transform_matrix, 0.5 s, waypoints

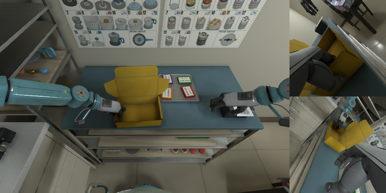R 413 -315 144, 14 3 -99, 30 95 7, 48, tips 15 15 124, 21 78 126, 4 78 125. L 468 138 31, 22 -6 -97, -7 99 -8, 3, tips 17 -40 122, 27 -58 125, 5 -59 124. Base. Head 0 52. Camera 117 0 621, 62 0 -79, 0 -100 0
right matrix: -0.944 0.296 0.143 0.413 0.303 0.953 0.028 -0.315 -0.128 0.070 -0.989 0.144; gripper: 0.048; thumb: 0.015 0.015 0.124; index: 0.021 0.078 0.126; middle: 0.004 0.078 0.125
left matrix: -0.973 -0.071 0.220 0.468 -0.086 0.994 -0.061 0.138 -0.215 -0.078 -0.974 0.031; gripper: 0.003; thumb: 0.017 -0.040 0.122; index: 0.027 -0.058 0.125; middle: 0.005 -0.059 0.124
base: 0.000 0.000 0.000
head: 0.000 0.908

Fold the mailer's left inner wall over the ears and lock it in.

right matrix: -0.911 0.379 0.162 0.402 0.389 0.920 0.038 -0.385 -0.135 0.098 -0.986 0.153; thumb: 0.015 0.016 0.124; index: 0.021 0.078 0.125; middle: 0.004 0.079 0.125
left matrix: -0.974 -0.064 0.218 0.469 -0.078 0.995 -0.054 0.147 -0.213 -0.070 -0.974 0.028; gripper: 0.001; thumb: 0.019 -0.071 0.106; index: 0.020 -0.040 0.117; middle: 0.005 -0.046 0.117
head: 0.002 0.908
